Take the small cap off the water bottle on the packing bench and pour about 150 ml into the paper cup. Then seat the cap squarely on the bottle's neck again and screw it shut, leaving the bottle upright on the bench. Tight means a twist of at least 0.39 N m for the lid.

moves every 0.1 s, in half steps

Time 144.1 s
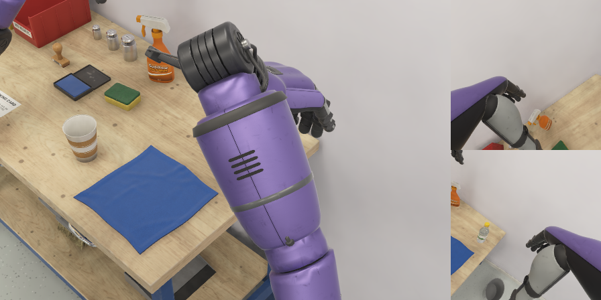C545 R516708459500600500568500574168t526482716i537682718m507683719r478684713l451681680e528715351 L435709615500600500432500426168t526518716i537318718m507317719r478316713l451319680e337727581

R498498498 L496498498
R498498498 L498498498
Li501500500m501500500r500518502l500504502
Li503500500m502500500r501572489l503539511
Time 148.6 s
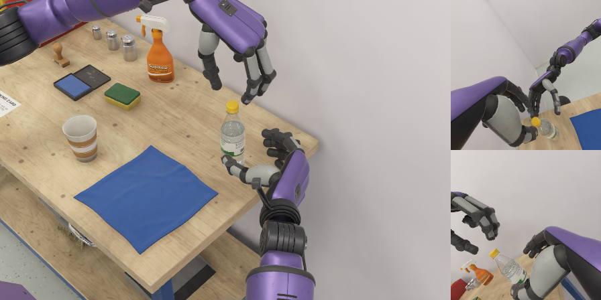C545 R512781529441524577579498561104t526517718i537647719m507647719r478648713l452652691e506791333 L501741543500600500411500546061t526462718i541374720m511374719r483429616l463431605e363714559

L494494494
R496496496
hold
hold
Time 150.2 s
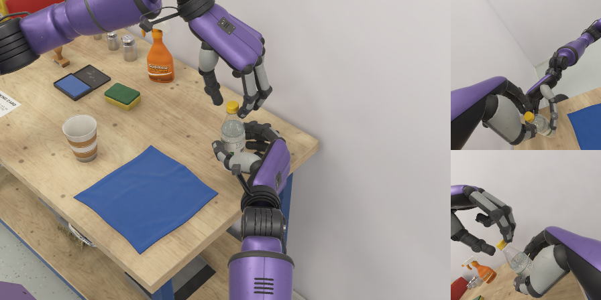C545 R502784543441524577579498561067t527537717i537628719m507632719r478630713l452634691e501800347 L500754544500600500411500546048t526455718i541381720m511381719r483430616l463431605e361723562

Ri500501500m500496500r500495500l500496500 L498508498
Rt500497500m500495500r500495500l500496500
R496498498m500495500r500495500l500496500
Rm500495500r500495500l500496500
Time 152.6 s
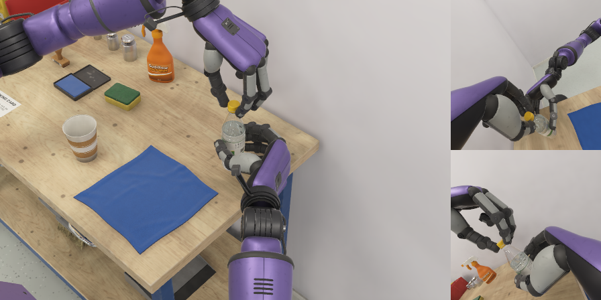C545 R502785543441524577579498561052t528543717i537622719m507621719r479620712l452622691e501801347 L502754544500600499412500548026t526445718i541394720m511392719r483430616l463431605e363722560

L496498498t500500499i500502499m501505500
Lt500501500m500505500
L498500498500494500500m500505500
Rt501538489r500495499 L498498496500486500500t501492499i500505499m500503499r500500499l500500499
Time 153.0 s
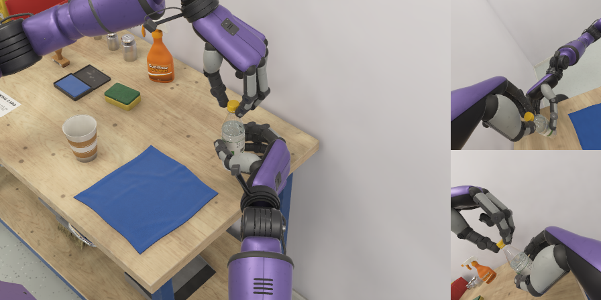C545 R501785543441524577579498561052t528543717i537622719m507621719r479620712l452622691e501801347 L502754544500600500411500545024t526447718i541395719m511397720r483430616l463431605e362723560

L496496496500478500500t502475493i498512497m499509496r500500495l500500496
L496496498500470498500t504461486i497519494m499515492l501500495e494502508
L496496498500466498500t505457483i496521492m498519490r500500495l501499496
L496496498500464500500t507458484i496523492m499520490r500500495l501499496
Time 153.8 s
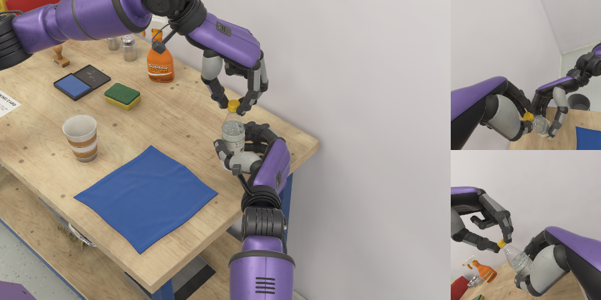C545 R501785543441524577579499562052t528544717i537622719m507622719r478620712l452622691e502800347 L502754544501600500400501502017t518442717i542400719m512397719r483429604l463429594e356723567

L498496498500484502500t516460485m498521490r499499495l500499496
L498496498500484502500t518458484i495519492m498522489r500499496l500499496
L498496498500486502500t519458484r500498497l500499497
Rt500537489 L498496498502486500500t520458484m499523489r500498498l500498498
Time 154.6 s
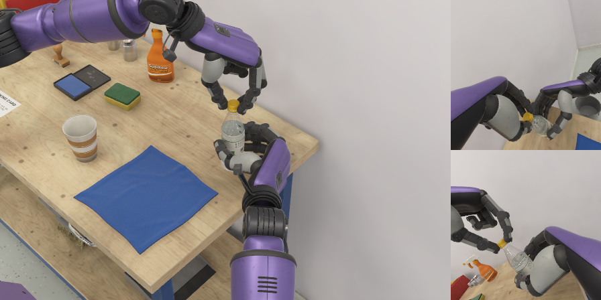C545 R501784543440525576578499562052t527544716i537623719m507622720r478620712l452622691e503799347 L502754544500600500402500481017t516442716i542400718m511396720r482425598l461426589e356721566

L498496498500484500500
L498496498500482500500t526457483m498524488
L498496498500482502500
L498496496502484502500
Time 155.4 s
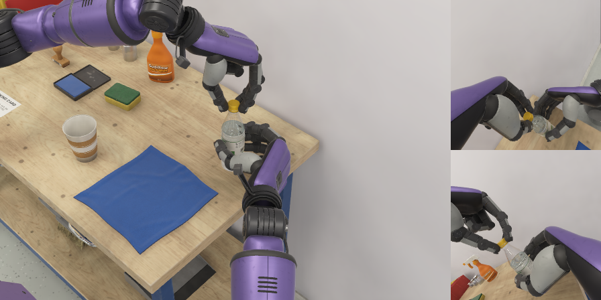C545 R501784542440524576578499562052t527544717i537623719m507622720r478620712l452622691e503799347 L502754544501600500408500462017t519441717i542400719m512396720r482425598l461426589e358719565

L500496496500486502500t526457483i495521492
L498496498502488502500
L498496498502490500500t528457483
hold
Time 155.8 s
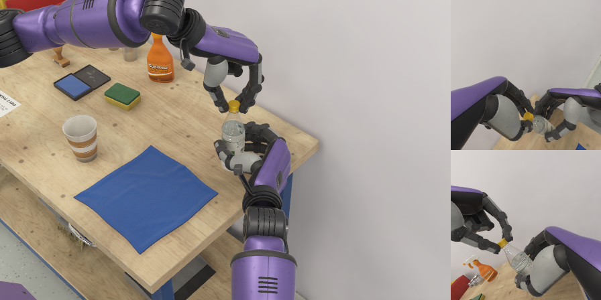C545 R501784542440524576578499562052t527544717i537623719m507622720r478620712l452622691e503799347 L502754544501600500410501457017t520442717i543400719m512396719r482425598l461426589e359719564

hold
hold
hold
L498496498500494500500t525456482i494523491
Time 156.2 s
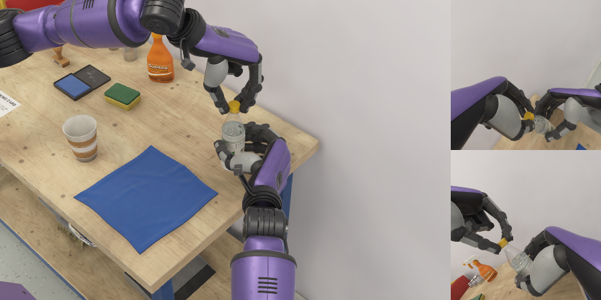C545 R501784542440524576578499562052t527544717i537622719m507622720r478620712l452622691e503799347 L502754544500600500410500457018t528443718i543397720m512399719r482425598l461426589e359719564

L498498498500492500500
L498498496500492500500t511456482i494527489m498516491
L500498494500492502500t498458484i495530488m499504498
L500498494500492502500t495459484m500496502
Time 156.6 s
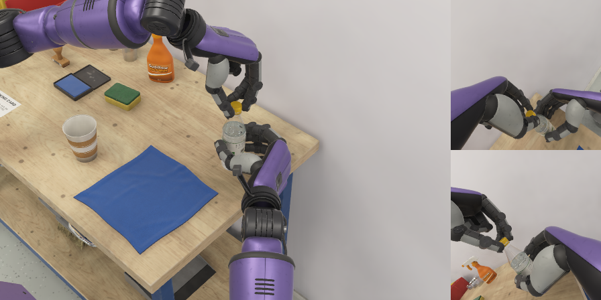C545 R502784542441524577579499561052t527543717i537622719m507621720r478619712l452622691e502800347 L502754544501600500413500451010t545441717i541393721m510415711r482425598l461426589e359718563

L500498494500492502500t494459484i495532487m500495503
L498498494500494502500
L498500494500496502500t495459484e511500487
Lt495459483e513500487
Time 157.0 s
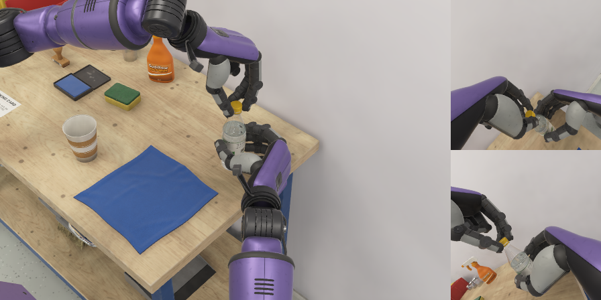C545 R502784542441524577579499561052t527544717i537622719m507621720r478619712l452622691e501801347 L502754544501600500415500447012t540440717i543393721m509411713r482425598l461426589e360717562

hold
Lt496460484m501501501
L498500496500500500500
Rt499537489m501484494r500496500 Lt495460484
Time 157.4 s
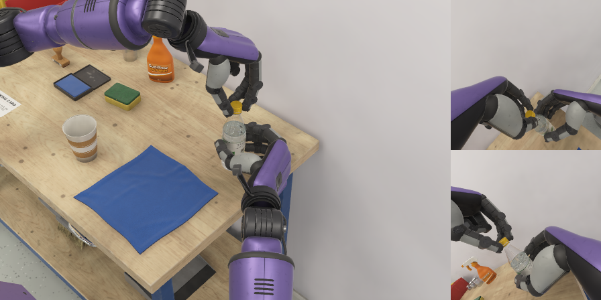C545 R502784542441524577580499561052t527544717i537622719m507621720r478619712l452622691e501801347 L502754544501600500415501447013t538440717i543393721m510410714r482425598l461426589e360717562

L500500496
hold
Rr501495499 L500500496500494502500t494460483i493532487m500501500
L498500496500488502500
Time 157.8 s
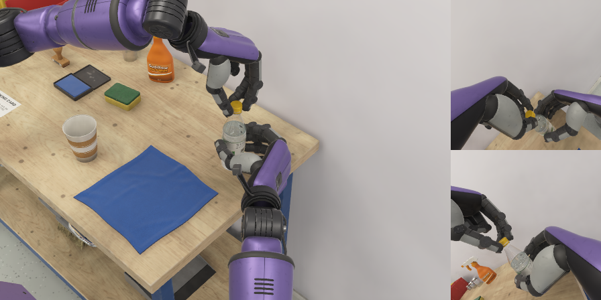C545 R502784542441524577580499561052t527543717i537622719m507621720r478619713l452622691e501801347 L502754544500600500417500444013t536441717i543393721m510409714r482425598l461426589e361716562

L500500494500474500500t493460484m500500501
L500500494500460500500e538482460
L500500494500444502500e543444445
L502500494500434504500t495460484e551414423
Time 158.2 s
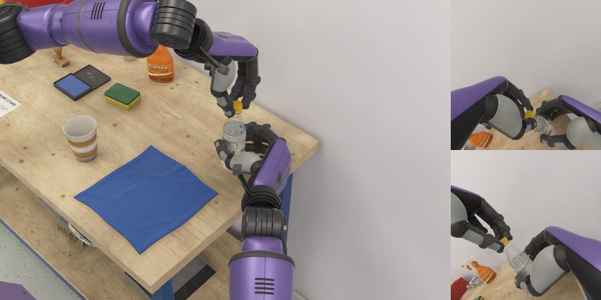C545 R502784542441524577579499561052t527544717i537622719m507622720r478619713l452622691e502801347 L502754543501600499441500419014t533441717i542393721m509407715r482425598l461426589e365710556

L502500496502428504500e560410400
L502500498502430504500t495469489i495524491m501502500e567436386
L500500498502444504500t499489497i498508498m500501500
L500500498502460502500t501500500i500499500m500499500l500500501
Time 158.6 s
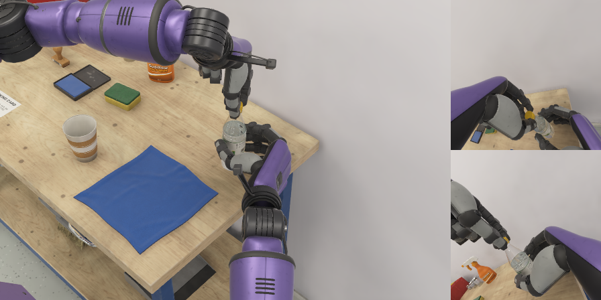C545 R502784543441524577579499561052t527544717i537622719m507622720r478619713l452622691e502800347 L502754543500600499484499401017t531443718i543394721m509406715r482425598l461426589e375695538

L498500498504476502500t502501499i500497500m500499500l500500501
L498500496504490502500t501501499i500496500m500497500l501500500
Rt497537490 L500500496502504500500t501502499i500495500m500495501l501500500
L498500498502516500500t497509500i499490499m501480503r501504505l502503504
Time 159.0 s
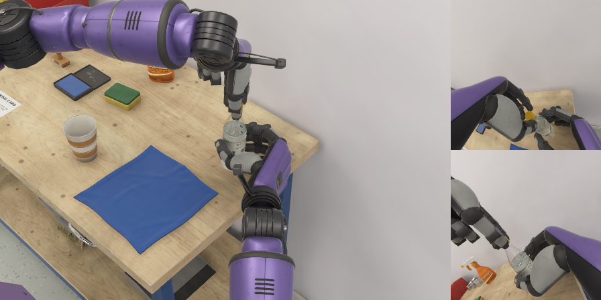C545 R502784542441524577579499561052t527544717i537622719m507621720r478619713l452622691e501801347 L502754543500600500489500401024t533446717i543389721m509403715r482425598l461426589e379695533

L496500502500536500500t494512500m502474504r501505507l502506507
L498500500498554500500t494507500i499495499m502474504r500503511l501503506e458512569
L496498500498572500500t497501500m501492502r500501507l500501504
L496496500496584498500t499498500m500502501l501500503
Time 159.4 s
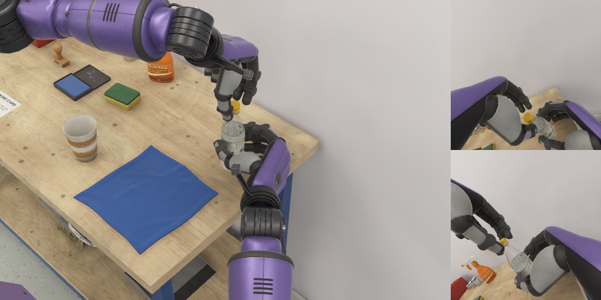C545 R501784543442524577580498561052t526543717i537621719m507621719r478619713l452622691e501801347 L502754543498600502446501416049t527455717i541382719m511377719r483429609l462431597e369695547

L496496502494584498500m500506500r500500504l501500503e433532588
L496498502494578496500l501500503e432506572
L496496500494572496500r500500504l500500503e447508555
L494492500494566494500r500500504l500500503
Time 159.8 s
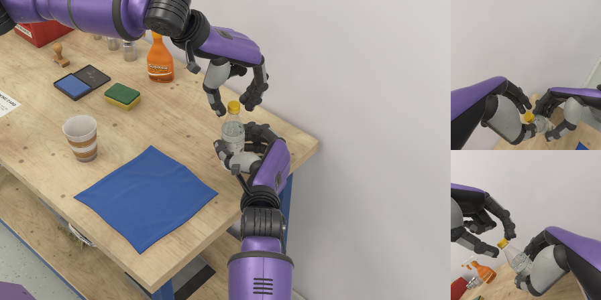C545 R501784542442525577579498561052t526543717i537621719m507621719r478619713l452622691e501801347 L502754544497600503408498462046t527454717i541382719m511382719r483429613l462431601e355694562

L496494502494560494500l500500503e474548536
L496502502494558496500l501500503e489544521
L498498500494556496500
L498496500496556496500
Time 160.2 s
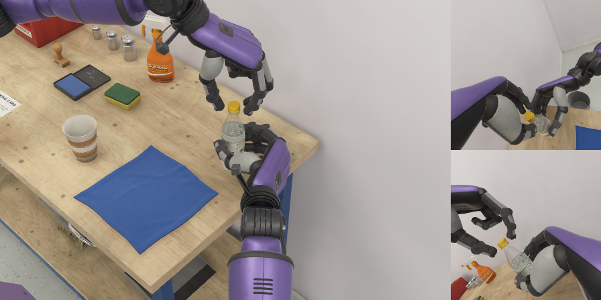C545 R502784542442525577580498561052t526543717i537621719m507621719r478619713l452622691e501801347 L502754544498600502400498507046t527454717i541382719m511382719r483429616l463431604e351700568

L496498500496554496500
L498500500496550496500
L498500498496544498500
L498500498498528500500e540516466
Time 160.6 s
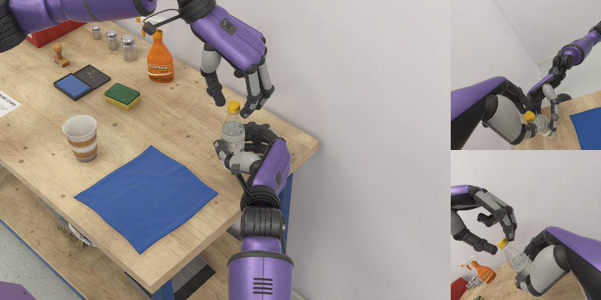C545 R501784543442525577580498561052t526543717i537621719m507621719r478619713l452622691e501801347 L502754544500600500410500544046t527454717i541382719m511382719r483429616l463431604e356708566

L498500498498512500500
hold
L498496498500500500500
hold
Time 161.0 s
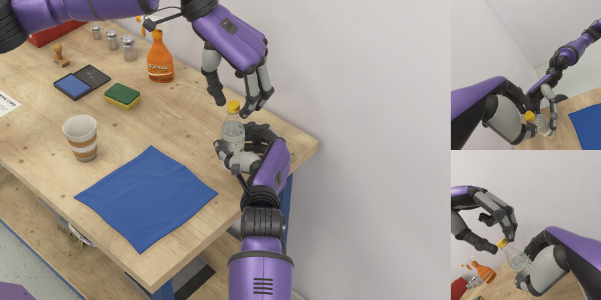C545 R501784543442525577579498561052t526543717i537621719m507621719r478619713l452622691e501801347 L502754544500600500412500547046t527454717i541382719m511382719r483429616l463431604e357708564

L498498496
hold
hold
hold
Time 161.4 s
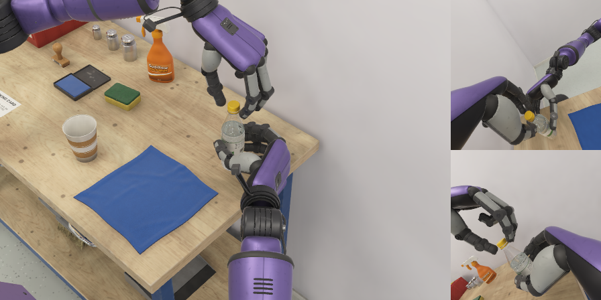C545 R501784543441525577579498561052t526543717i537621719m507621719r478619713l452622691e501801347 L502754544500600500412500547046t527454717i541382719m511382719r483429616l463431604e357708564

L498498500
hold
hold
hold
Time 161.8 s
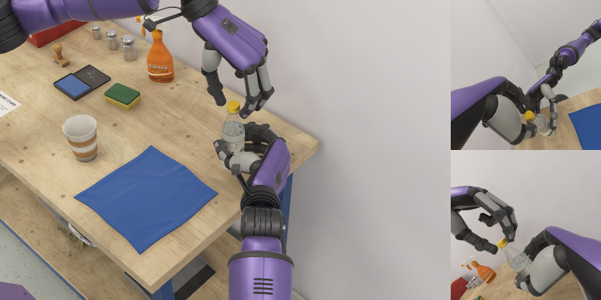C545 R501784543441525577579498561052t526543717i537621719m507621719r478619713l452622691e501801347 L502754544500600500412500547046t527454717i541382719m511382719r483429616l463431604e357708564

L498498496500498500500t499496500i500505500m500505500
L496498496
L496498496500498500500t500496500i500505500m500505500
L496498496500498500500t500496500i500505500m500505500
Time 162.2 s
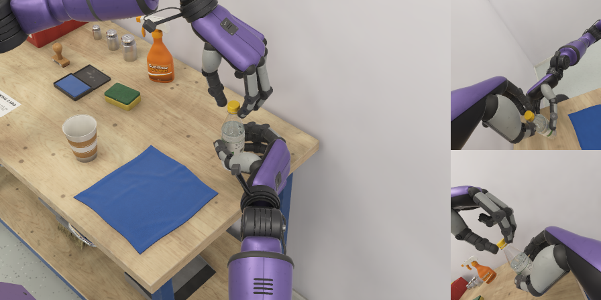C545 R501784543441525577579498561052t526543717i537621719m507621719r478619713l452622691e501801347 L502754544500600499411500545036t526450717i541387719m511387719r483429616l463431604e357708565

L496498496502498500500i500505500m500505500
L496498496502498500500t500497500i500505500m500505500
L498496496500498500500t500496500i500505500m500505500
Rt499539489i499482496m501484494 Li500501500m500505500
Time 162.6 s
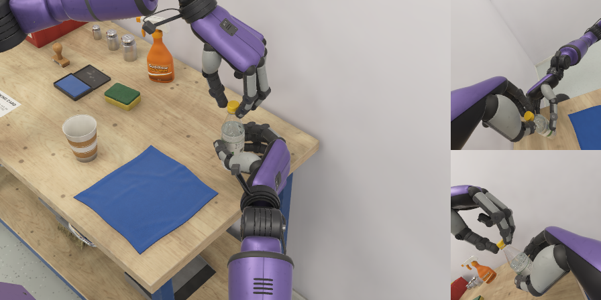C545 R501784543441525577579498561052t526543717i537621719m507621719r478619713l452622691e501801347 L502754544500600500410500544026t526445717i542393720m511394719r483429616l463431604e356708565

Lt500496500m500505500
L496498498500496500500t500501500m500505500
L496498498500482498500t500495499i499504499m500503499r500500499
L498498498500466498500t502481494i498511497m499509495r500500495l500500497
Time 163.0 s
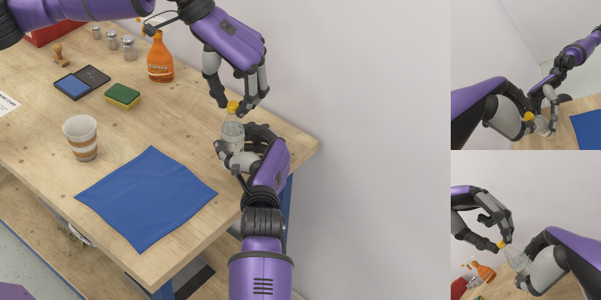C545 R501784543441525577579498561052t526543717i537621719m508621719r478619713l452622691e501801347 L501754544500600500406500535023t526444717i541393719m511397720r483429615l463431604e355707566

L498498498500454500500t504465488i497518494m499515492l501499496
L498496494500446500500t505458484i497521493m499518491r500500495l501499496
L498496494502444498500t504460485r500500495l501499496e500470496
L496496494502444500500m499518492r500499495l501499496e511486487
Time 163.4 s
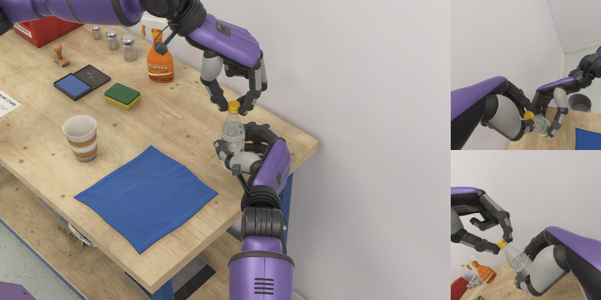C545 R501784543441524577579498561052t526543717i536621719m508621719r478619713l452622691e502801347 L501754544500600499400500493018t526441717i542394719m511399718r483429609l463430598e349701569

L498496496502442500500i496521492r500499495l501499496e527516480
L500498496502442502500r499499495l500499496
L500496494502438504500
L502496492502432504500r499499495l500499496
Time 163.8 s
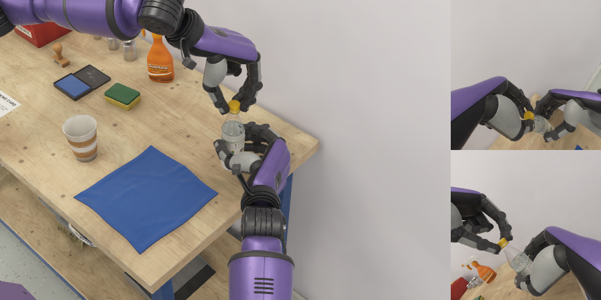C545 R501784543441524577579499561052t527543717i536621719m508621719r478619713l452622691e502801347 L501754543502600498415500447018t526441717i542395719m510399718r483429603l462429594e353698566

L502496492504428504500
L502498496504420506500r500498496l500499496
L502496494504416506500e597488382
L502496492504422506500m500517492r500498498l500499498
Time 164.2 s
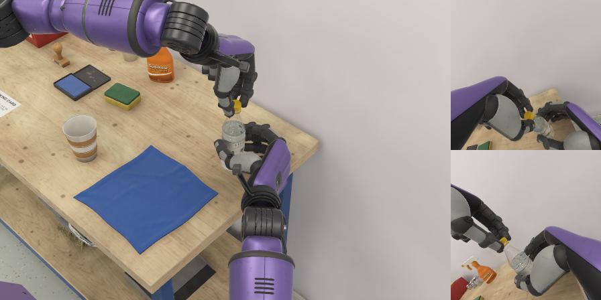C545 R502784543441524577579499561052t527543717i536622719m508621719r478619713l452622691e502801347 L502754543502600498462499407018t526441717i542395719m510399718r483427599l462427589e366693550

L500496492504436506500t503470490i497516495m500513494
L498498494504456506500t501489497i499505498m500504498r499500500l500500501
L498498496504474504500t500501500i500499500m499500500r500501501
L498498496504490502500t500502500i500498500m499498500
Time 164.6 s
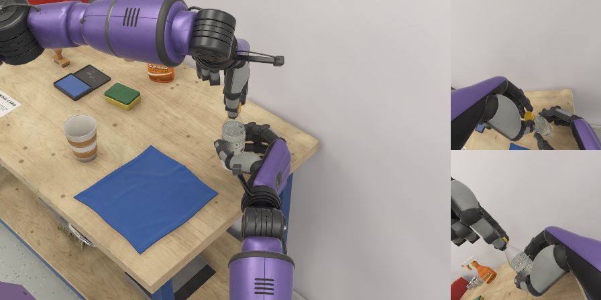C545 R502784542441524577579499561052t527543717i536622719m508621719r478619713l452622691e502801347 L502754543501600499492499400022t526444717i542394719m510398719r483427599l461427590e378693534

L498498496504502502500t500502500i500497500m500497500
L498498498502518502500t501503500i500496500m500496500e496506506
L498498498500534500500t501510500i500489500m500485500r500501503l502503506
L496498500500556498500i500491500m501484500r500502511l501501506
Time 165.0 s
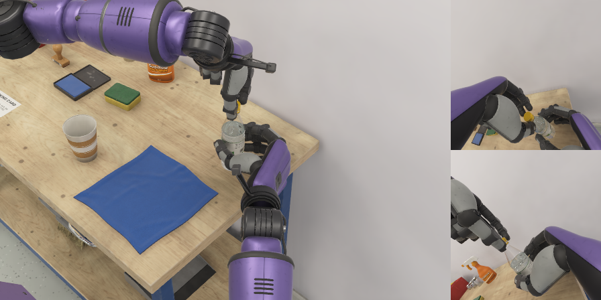C545 R501784543441524577579499561052t527543717i536621719m508621719r478619713l452622691e501801347 L502754543499600501474501403038t526451717i542386719m510388718r483428602l462429593e375691537

L496498500498576498500t500506500m501490500r500502510l501503509e440520596
L496498500496586500500t500501500r500501505l500500505
Ri500481495r500496500 L496496500494590498500r500500504e429532592
L494498500494582496500r500500504l501500503e439536578
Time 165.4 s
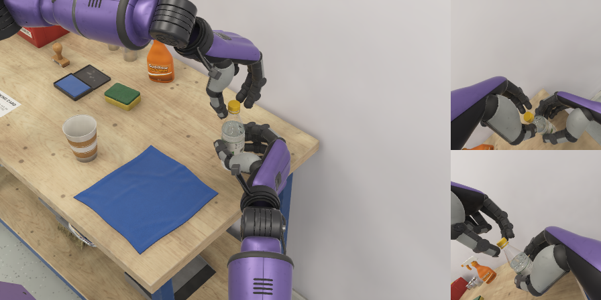C545 R502784543442524577580498561052t527543717i537621719m508621719r478619713l452622691e501801347 L502754543498600503420500440046t526454717i542382719m511382718r483430611l462430600e360693557

L494496500494572496500l501500503
L496496498492566496500r500500504
L498498500494562494500l500501502e484554531
L498498502494558494500e487542521
